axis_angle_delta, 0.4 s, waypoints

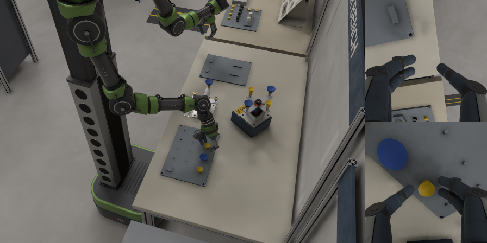R 479 -48 34, -1 0 -100, -85 52 0, 40, tips 0 -29 145, 12 28 147, -12 28 147. L 233 668 121, -1 0 -100, -98 22 1, 36, tips 0 27 145, 12 -26 147, -12 -26 146. Base. Camera 709 -1020 1374, -22 61 -76, 94 35 1

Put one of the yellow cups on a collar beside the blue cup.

right position: 0.0 0.0 0.0; rotation: 0.42 -0.90 -0.07 0.1; gripper: 2.9; thumb: 0.0 0.5 0.0; index: 0.0 -0.5 0.0; middle: 0.0 -0.6 0.0
left position: -0.1 0.1 -0.1; gripper: 3.6; thumb: 0.0 0.0 0.0; index: 0.0 0.0 0.0; middle: 0.0 0.0 0.0
base: 0.0 0.0 0.1
